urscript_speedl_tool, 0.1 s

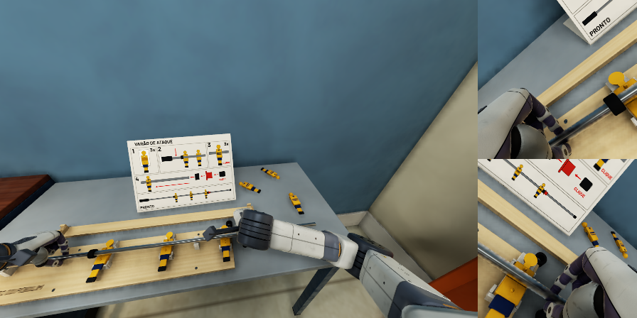R 7 519 299, 0 100 0, -14 0 99, 2, tips 16 35 124, 17 58 125, 6 45 63, -10 43 56, -22 42 51. L -534 519 224, 0 100 0, 14 0 -99, 2, tips 16 -34 124, 16 -57 125, 7 -44 66, -10 -42 59, -21 -41 53. Base. Camera 574, 0 57 82, 100 0 0

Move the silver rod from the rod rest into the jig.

speedl(in_tool([-0.005, -0.001, 0.032, 0.00, 0.00, 0.00]), a=5) # right
rq_move(255) # right
set_thumb([0.000, 0.000, 0.000]) # right
set_index([0.000, 0.000, 0.000]) # right
set_middle([0.000, 0.000, 0.000]) # right
set_ring([0.000, 0.000, 0.000]) # right
set_little([0.000, 0.000, 0.000]) # right
speedl(in_tool([0.003, -0.003, 0.029, 0.00, 0.00, 0.00]), a=5) # left
rq_move(255) # left
set_thumb([0.005, -0.019, -0.004]) # left
set_index([0.002, 0.012, -0.004]) # left
set_middle([0.000, 0.000, 0.000]) # left
set_ring([0.001, 0.006, 0.013]) # left
set_little([0.000, 0.000, 0.000]) # left
set_base([0.000, 0.000, 0.00])
